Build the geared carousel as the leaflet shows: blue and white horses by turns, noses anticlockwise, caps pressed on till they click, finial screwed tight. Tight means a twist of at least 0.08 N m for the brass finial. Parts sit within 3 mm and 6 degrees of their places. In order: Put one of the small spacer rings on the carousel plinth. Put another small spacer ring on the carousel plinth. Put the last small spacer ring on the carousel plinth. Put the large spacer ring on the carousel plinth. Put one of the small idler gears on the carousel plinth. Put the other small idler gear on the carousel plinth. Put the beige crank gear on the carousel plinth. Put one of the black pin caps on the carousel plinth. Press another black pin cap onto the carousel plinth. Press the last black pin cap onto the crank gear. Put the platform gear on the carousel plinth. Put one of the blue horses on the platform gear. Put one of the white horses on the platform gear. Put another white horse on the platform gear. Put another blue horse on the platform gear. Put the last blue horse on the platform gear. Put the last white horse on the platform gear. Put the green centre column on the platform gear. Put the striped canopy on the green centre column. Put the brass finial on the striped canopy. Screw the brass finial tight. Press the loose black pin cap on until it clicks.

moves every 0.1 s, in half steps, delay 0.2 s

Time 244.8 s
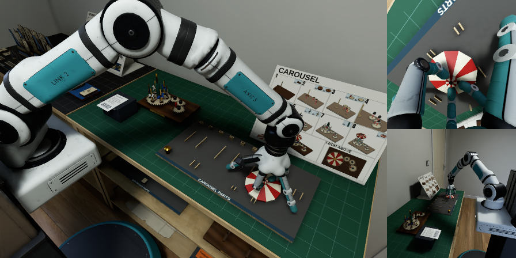C539 R557647364500600501568500574026t500479633i613464629m513517633r488517633l387464629e473526360

Rt500505500r503495500
Rt500499500m499500499r502498500
Rt500503497i498500502m497497496r502497497l501500501
R498498500t500507494i495501504m496494494r504495494l504501503
R498490500i494502505l507502506
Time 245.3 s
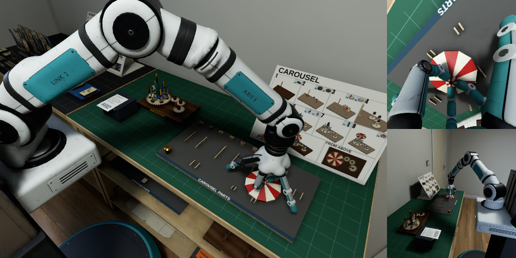C539 R557647364500600501568500574018t500483634i613464629m510514634r490514634l387464629e473526360

R498480500i494502505
R496470499i494502505r503496496l506502505
R498466500i494502505m497494496l506502505
R498476500i494502504l506502505
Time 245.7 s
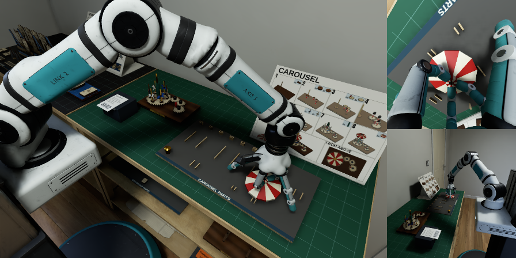C539 R557645364500600501568500574017t500483632i607465633m510513632r491513632l393465634e472525360

Ri494502504l506502504
Ri494502504l504501502
Rt500507496i493502504m496494496r504495496
R495496503t500508495i493502504m495492495r504494495l504501502
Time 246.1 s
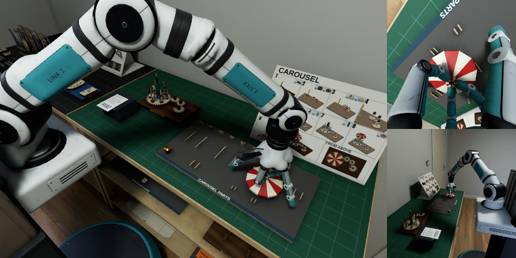C539 R557641364500600501568500574017t500483632i600467639m510513632r491513632l399467639e471523360

R486492517t500509494i493502504l506502503
R474486535498502500500i494502503m495492494r505493495l507502504
R457480556498506500500
R444474576500508500500t500507496m497492495r504495496l505502502
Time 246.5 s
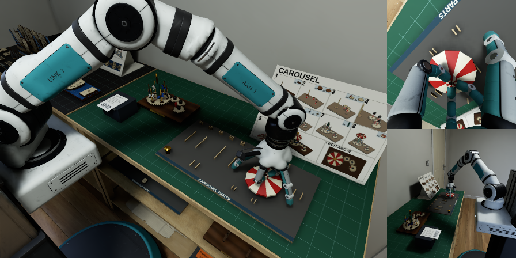C539 R556641366500600501568500574016t500484632i593470643m509513633r490513632l404469642e470522361

R438470587500508500500t500506497m498494496
R435470590500510502500t500506496m497493495
R433472590500512502500t500507495
R435472590502514502500t500508494m496492494r505494495
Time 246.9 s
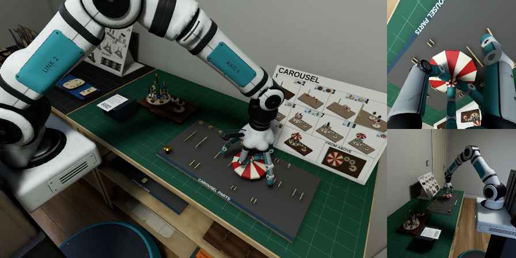C539 R545636381500600500571500570016t500484632i589471645m510513633r491513632l411471645e463514367

R435470590502514502500t500509494
R435470588500514502500
R435470588500514502500
R435472590502514502500
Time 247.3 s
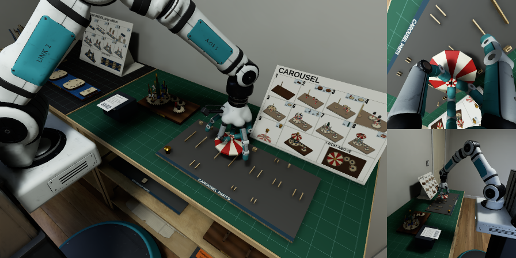C539 R531630401499600499578501562016t500484632i589471645m510513633r491513632l412471645e454507375

R435472590502516502500
R435472588500516502500
R435470588500516502500
R435472588502516502500
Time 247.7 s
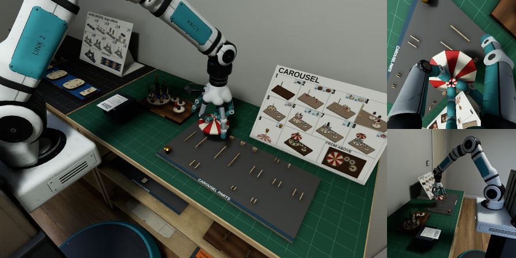C539 R518624420498600499585502553016t500484632i589471645m510513633r491513632l412471645e445503381

R435470590502514502500
R437470589502514502500
R437472589502514502500
R437472589502514502500
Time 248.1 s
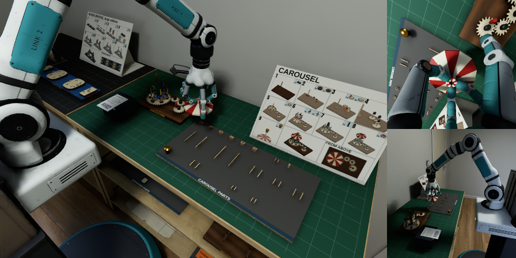C539 R504618440497600499590503543016t500484632i589471645m510513633r491513632l412471645e438501387

R435472588502512502500
R435472588502510502500
R435472588500510502500
R438472585500510500500
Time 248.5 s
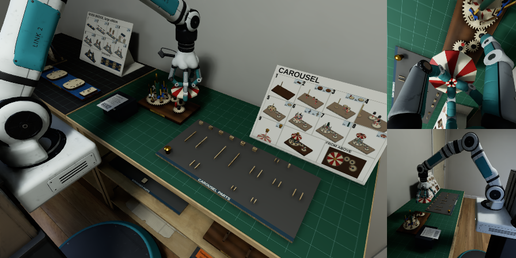C539 R490613460496600500594504533016t500484632i589471645m510513633r491513632l412471645e432501394

R446474576502508500500
R456478562t500507495r505495495
R471484541t500506496m497493495r504496496
R483490523
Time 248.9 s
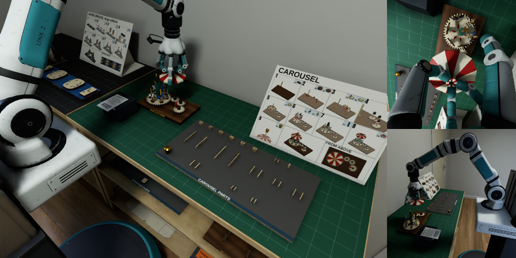C539 R477607479496600499596504527016t500484632i589471645m510513633r491513632l412471645e428503401

R492494508
hold
hold
hold
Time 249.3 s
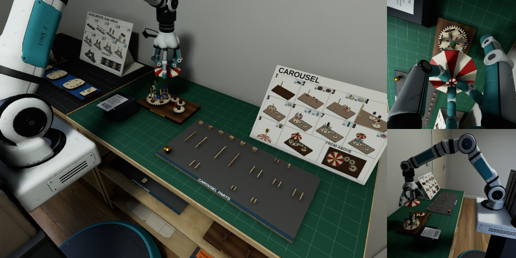C539 R472605486495600500596505526016t500484632i589471645m510513633r491513632l412471645e427505404

hold
R503498497
R503498495
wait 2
R501498496
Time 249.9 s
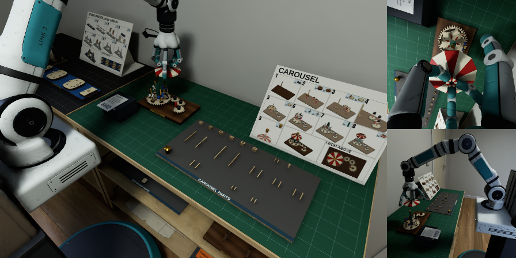C539 R473605485495600500596505526016t500484632i589471645m510513633r491513632l412471645e427505404

hold
R494498501
R474498508
R451500518
R435502525500500498500
R440508522
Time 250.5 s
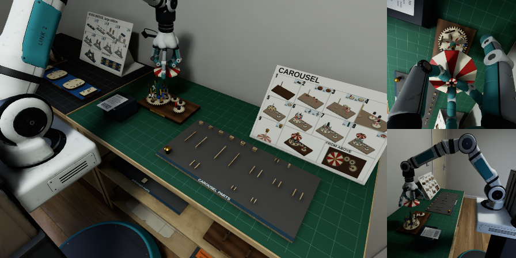C539 R470605486495600500596505526016t500484632i589471645m510513633r491513632l412471645e426504404

R464516513
R487516503
R498508500
hold
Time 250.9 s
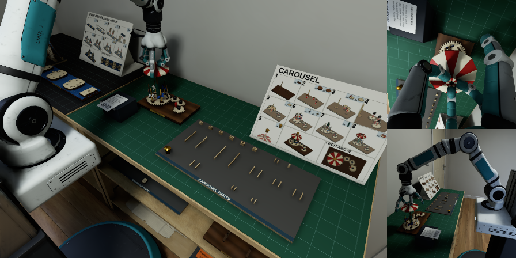C539 R459608491496600500596504526016t500484632i589471645m510513633r491513632l412471645e422504406

hold
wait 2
R501504496
R499512496
R499514496
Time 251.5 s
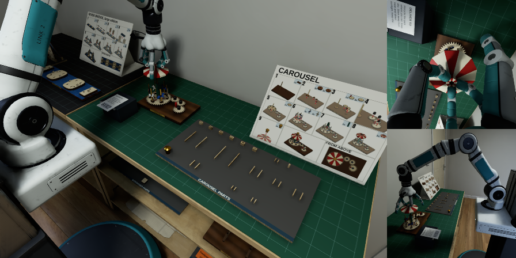C539 R458609491496600500596504526016t500484632i589471645m510513633r491513632l412471645e422505406

R500512498502498500500
R500506498
hold
hold
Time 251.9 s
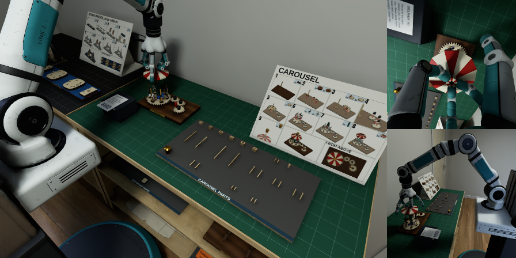C539 R458612491496600500596504527016t500484632i589471645m510513633r491513632l412471645e422505407

R501512496
R501528496
R501538496
R500536498
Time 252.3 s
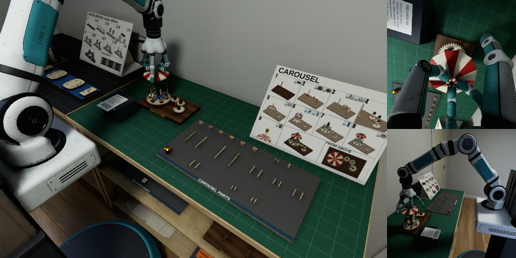C539 R458613491496600501596504527016t500484632i589471645m510513633r491513632l412471645e422506407

R500528498
R498518498
R499508496
hold
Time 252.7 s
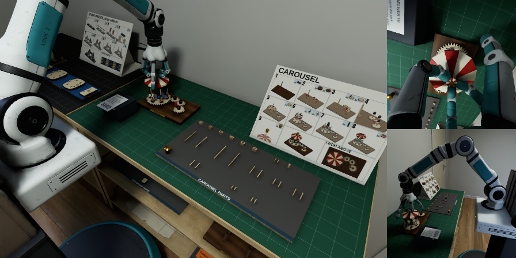C539 R458621491496600501596504527016t500484632i589471645m510513633r491513632l412471645e424508410

R500498498
hold
Rt500504497m497495496r502497498
R501498496500502500500t500501499m499498499r501499499
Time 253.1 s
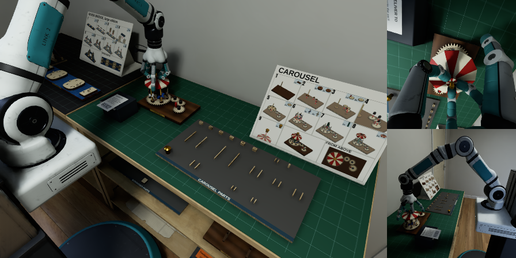C539 R458623491496600501596504527016t500484632i589471645m511513633r491513632l412471645e424509410

Rt500499500m501500500r500501500
Rm500501500
Rt500499500m501501500r499501500
R500498498
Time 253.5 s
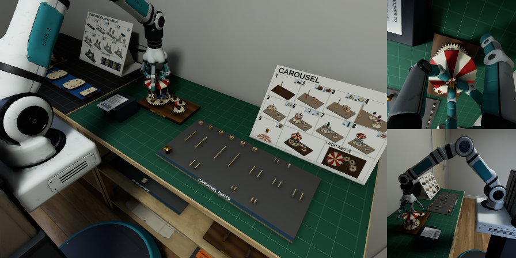C539 R458623491496600501596504526018t500483632i589471645m511514633r491514633l412471645e424509410

Rt500497500i502500499m502503500r498503500l498499499
Rt500495500i509497495m503504500r497504500l491497495
R500494498i513496492m502503500l484495491
R500474498t500498500i513496492m501502499r498502500
R501454494500498500500i512496492l485495490
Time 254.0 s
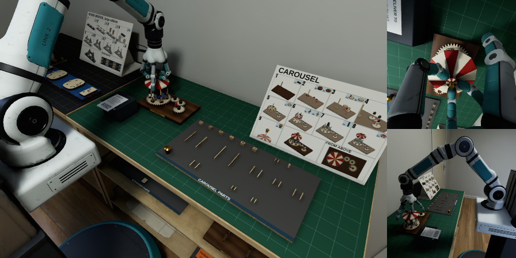C539 R458623491496600501596504526026t500478633i593470643m513517633r489517633l407470643e424509411

R503446478500490500500t500497500i509497494m502504500r497503500
R508450457500480498500t500496500i508497494m502504500r497504500l493497494
R516474426500470498500i506498495r497503500l497499497
R522500400500458500500
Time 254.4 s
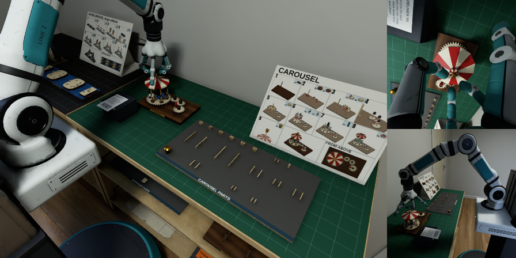C539 R459614489496600501595504531032t500476633i607465634m515519633r486519633l390464632e423505407

R523522388500448500500l497499497
R523532388500442498500i502500499
R523536388498438498500i501500499
R523536388498434498500
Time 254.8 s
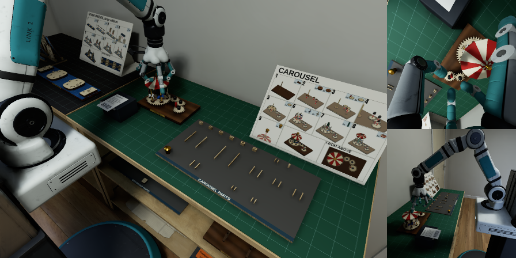C539 R463615468497600500579502561037t500473633i612464630m516522633r484522633l390464632e421498395

R523536386500432498500
R523536386500432498500i503499497
R525536387500434498500i502499498
R525538389500436498500
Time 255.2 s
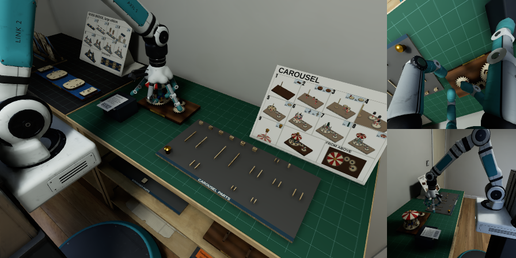C539 R468623444498600500541501591038t500473633i610465632m516522633r484522633l389464631e421494385

R523538388500440498500i503499497
R520540390500444498500
R521544398500454498500
R519548412500464500500
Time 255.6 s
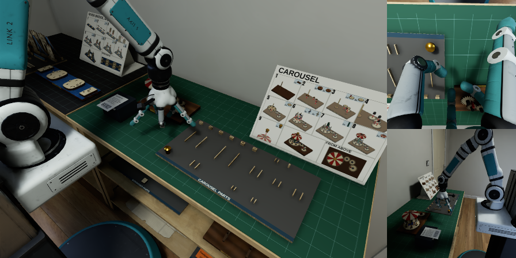C539 R473632420499600501495499600038t500473633i611464631m516522633r484522633l389464631e423492378

R513546441498478500500
R505538470
R500520490498498498500
hold
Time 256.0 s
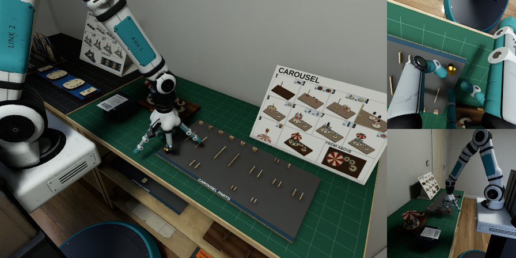C539 R476642404499600501473499596038t500473633i612464630m516522633r484522633l389464631e429493375

hold
hold
R500500498
R500510498
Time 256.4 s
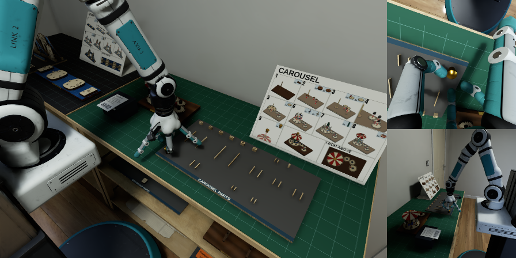C539 R476643404500600500473500596038t500473633i612464630m516522633r484522633l389464631e431494376

R500530500
R500538502
R500532500
R498520498
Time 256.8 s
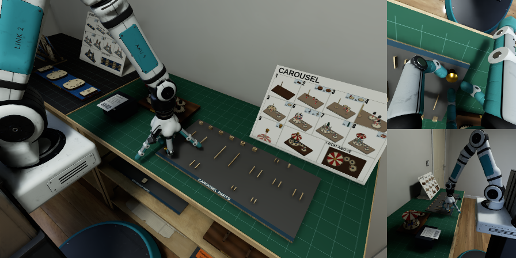C539 R476648404500600500473500596038t500473633i612464630m516522633r484522633l389464631e433495377

R498508498
hold
hold
Rt500504500i501499499m498497500r502497500
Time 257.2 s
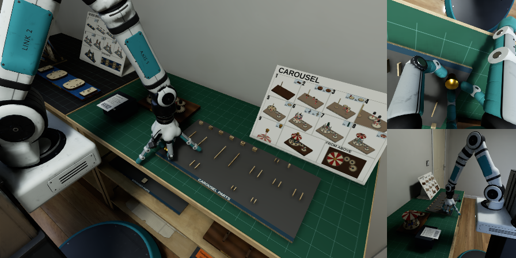C539 R476652404500600500473500596038t500473633i612464630m516522633r484522633l389464631e437498380

Rt500505500m497496500r503496500
Rt500505500m497496500r503496500
Rt500504500i501500499m497496500r503496500
Rt500504500m497496500r503496500
Rt500504500m497496500r503496500
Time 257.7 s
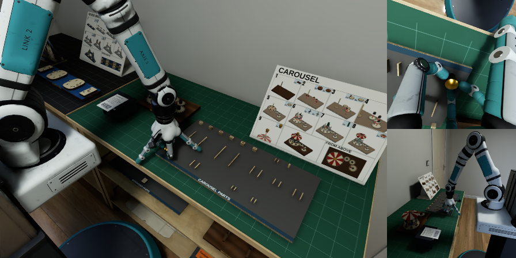C539 R476652404500600500473500596028t500478633i612463630m513518633r487518633l389464631e437498380

Rt500504500m497496500r503496500
Rt500501498m499498498r502498498l499500499
Rt500505496i499500501m497496496r503496496l501501501
Rt500508493i496501503m495493493r505493493l504502504
Ri493502506l506502505
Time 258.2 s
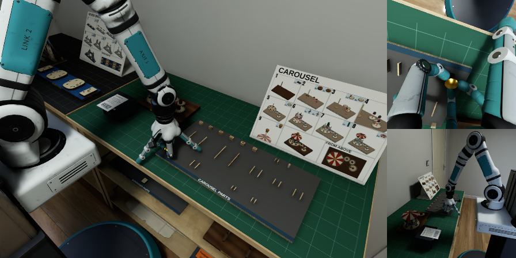C539 R476652404500600500473500596022t500481633i611464631m512515633r489515634l389464631e437498380

Rt500509494i493502506m494493495r505493495l507502505
R500494498i494502505l506502505
R500486498i495502504l506502504
R500478500m495493495r506493495l506502504
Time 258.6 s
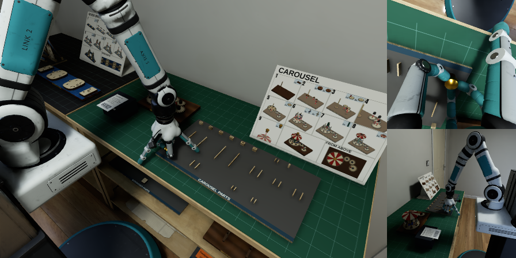C539 R476652404500600500473500596020t500482632i605466636m511515632r489515632l397467637e437498380

R498470500
R498474498i498501501l504501503
R498486498l504501502
hold
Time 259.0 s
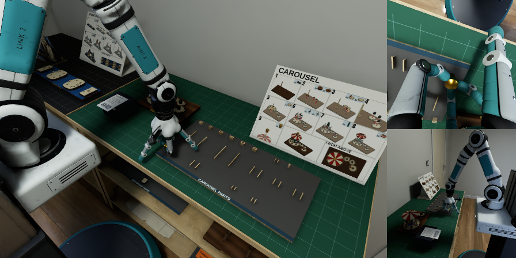C539 R476647404500600500473500596020t500482632i601467639m511515632r489515632l402469641e434496378

Ri497501502l499500499
Rt500508495i495501503l501500500
Rl503501501
hold
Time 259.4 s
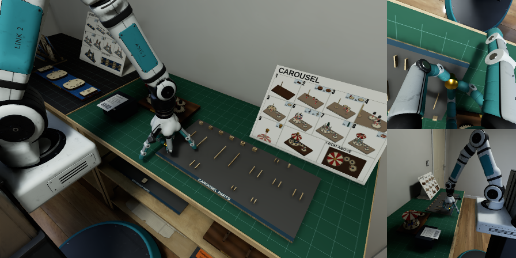C539 R476646404500600500473500596020t500482632i598468641m511515632r489515632l405469643e433495377

Rl504501502
R498500500
hold
hold
hold
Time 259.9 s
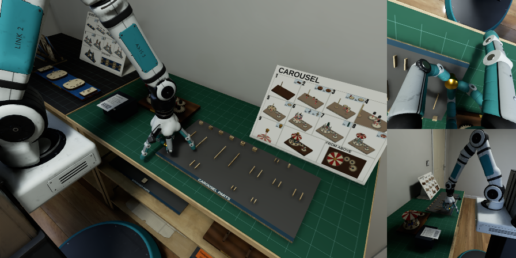C539 R476646404500600500473500596020t500482632i594469643m511515632r489514632l410471645e433495377

R499478506500492500500
R496458520500482500500
R488444546500466500500
R482440574500452500500
R480442590500442500500
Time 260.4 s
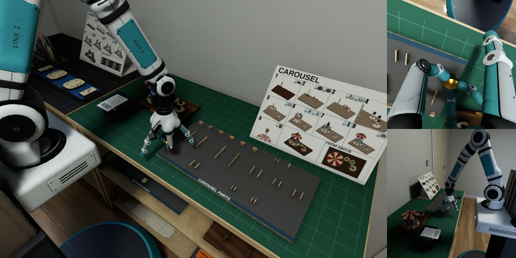C539 R476642406500600500467500594020t500482632i594469643m511515632r489514632l410471645e430494376

R479446594502434500500
R480452592502430502500
R481454588502428502500
R483458584502428500500
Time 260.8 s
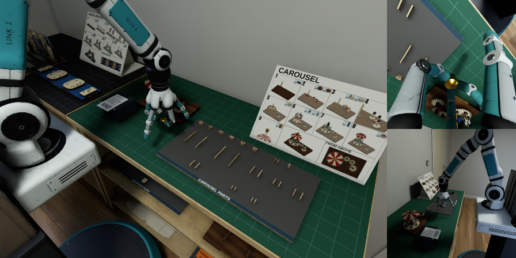C539 R472630424501600500431500572020t500482632i594469643m511515632r489514632l410471645e422491378

R484458582502430500500
R482458580502430500500
R482458580502428500500
R482456582502428500500
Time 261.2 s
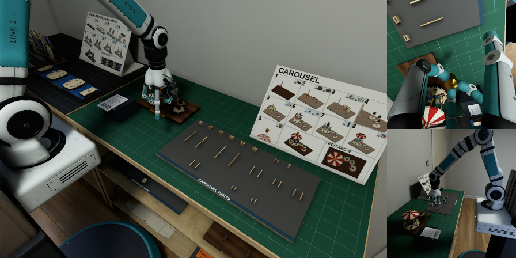C539 R468621443500600500404500527020t500482632i594469643m511515632r489515632l410471645e420492383

R481456584502430500500
R483454588502430500500
R482454592502430500500
R478458598502436500500
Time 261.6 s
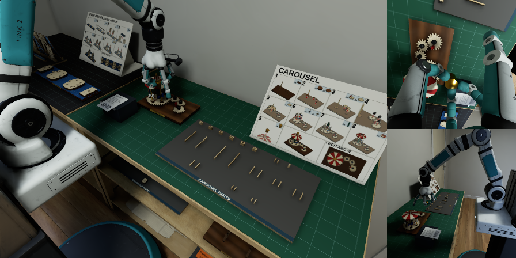C539 R464612462500600500404500474020t500482632i594469643m511515632r489515632l410471645e419494389

R479468596500444500500
R483492578500458500500
R488516555502472500500
R494526527502486500500
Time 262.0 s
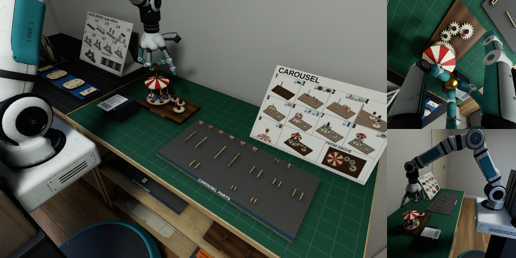C539 R460604483499600500427500432020t500482632i594469643m511515632r489515632l410471645e419499399

R500522508502496500500
R500512498
hold
R501498496
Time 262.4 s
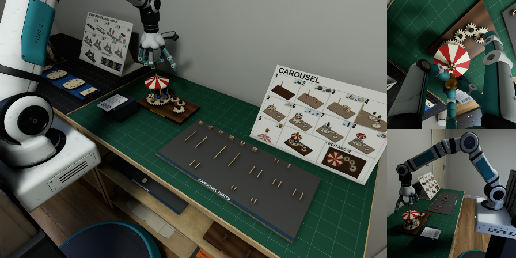C539 R458608491499600500437499422020t500482632i594469643m511515632r489515632l410471645e421504406

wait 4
R501496496
hold
hold
R501498496
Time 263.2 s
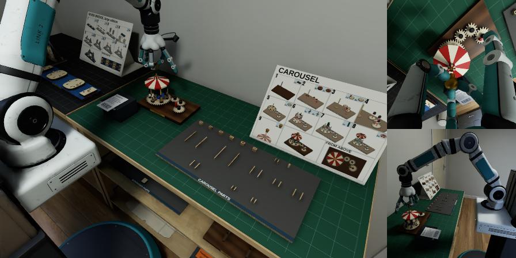C539 R458609491499600500437500423020t500482632i594469643m511515632r489515632l410471645e421504406

hold
R500506498
R502520498
R502526498
R501522496
R501516496500498498500
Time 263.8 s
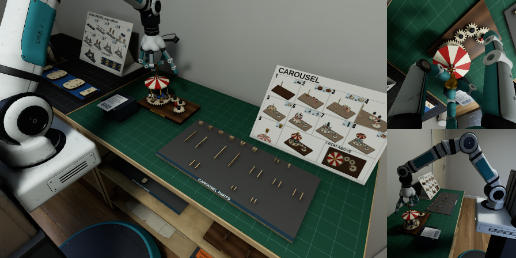C539 R458611491499600500437500423020t500482632i594469643m511515632r489515632l410471645e421505406

R500514498
R500512498500500500500
hold
hold
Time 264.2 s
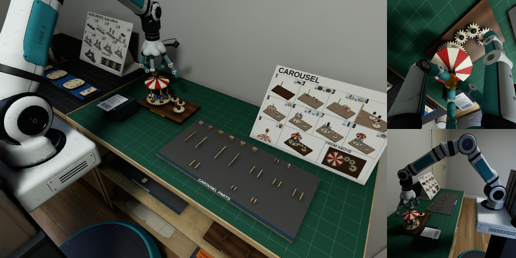C539 R459616491500600500437500422020t500482632i594469643m511515632r489515632l410471645e422506408

R501500496500534500500i499501500m496493495
R501500496500568500500
R501500496500588500500
R501500496500598500500i497501501
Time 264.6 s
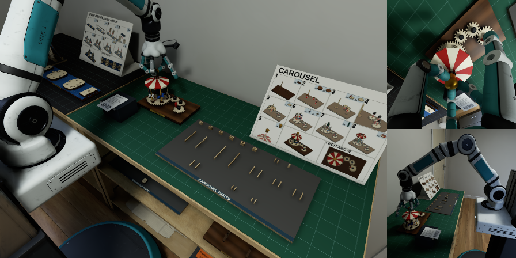C539 R458616491500600500430500429020t500482632i594469643m511515632r489515632l410471645e422506408

R501500496500604500500
R501500496500604500500
R501500496500604502500
R501500496500604502500
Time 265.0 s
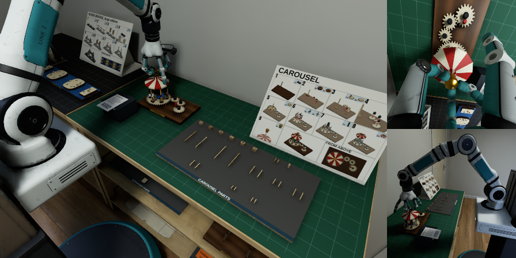C539 R458616491500600500400500501020t500482632i591471644m511515632r489515632l410471645e422506408

R501498496500604500500
R501498496500604500500
R501498496500604500500
R501498496500604500500
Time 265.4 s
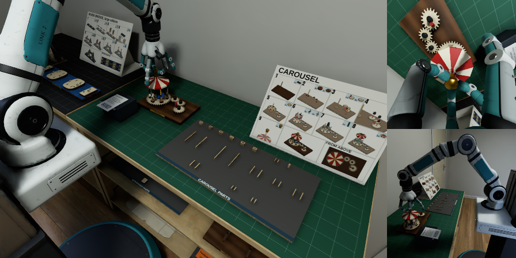C539 R458616491500600500423500563020t500482632i590471644m511515632r489515632l410471645e422506408

R501498496500604500500
R501498496500604500500
R501498496502604500500
R501498496502602500500
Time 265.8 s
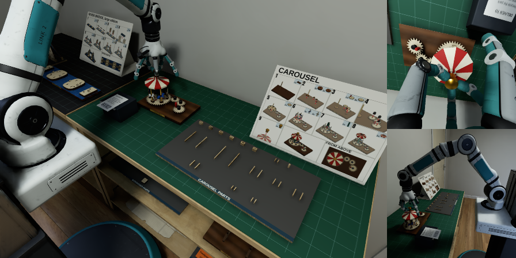C539 R459616491500600500490500599020t500482632i590471644m511515632r490515632l410471645e422506408

R501498496500602502500
R501498496500604502500
R501498496500604500500
R501498496500604500500
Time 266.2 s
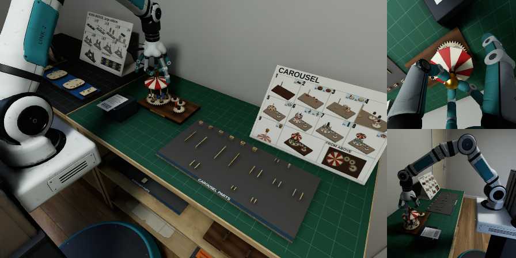C539 R459616491500600500562500579020t500482632i590471644m512515632r490515632l410471645e422506408

R500498498500604500500
R500498498500604500500
R501498496502602500500
R501498496502602500500
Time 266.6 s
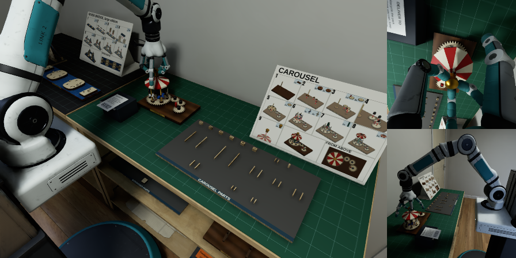C539 R459616491500600500599500512020t500482632i590471644m512514632r490515632l410471645e422506408

R500498498500604500500
R500498498500604500500
R501498496500604500500
R501498496500604500500
